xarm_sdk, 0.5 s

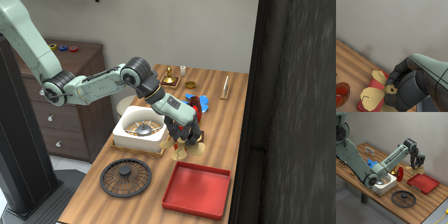R 726 52 173, 4 -1 -100, 99 16 4, 20, tips 19 36 148, 30 73 149, 8 77 150, -14 51 68. Base. Camera 1110 -682 897, -41 69 -60, 88 48 -4
arm.set_servo_cartesian([726.2, 51.7, 173.0, 177.8, 0.9, 99.0])
arm.set_gripper_position(148)
arm.move_thumb(19.1, 36.1, 147.9)
arm.move_index(30.5, 72.9, 149.4)
arm.move_middle(7.6, 77.4, 149.7)
arm.move_ring(-13.5, 51.3, 67.6)
base.move(0.0, 0.0, 0.0)

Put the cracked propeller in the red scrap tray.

arm.set_servo_cartesian([800.6, 13.9, 107.1, 177.0, 1.4, 97.2])
arm.set_gripper_position(37)
arm.move_thumb(20.1, 56.5, 141.1)
arm.move_index(29.5, 65.0, 147.2)
arm.move_middle(7.4, 65.3, 144.7)
arm.move_ring(-13.5, 50.5, 68.1)
base.move(-0.1, 0.0, 0.0)
